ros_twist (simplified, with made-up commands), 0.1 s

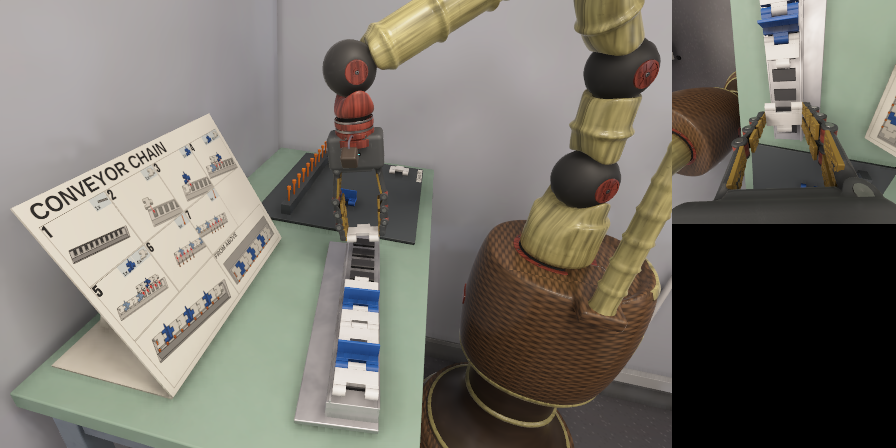R 443 291 115, -16 -5 -99, 96 21 -17, 57. Camera 310 915 485, 24 -83 -51, -95 -32 6

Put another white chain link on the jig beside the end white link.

twist: {linear: {x: -0.036, y: 0.144, z: -0.040}, angular: {x: -0.08, y: 0.08, z: 0.08}}
gripper: {position: 0.044}
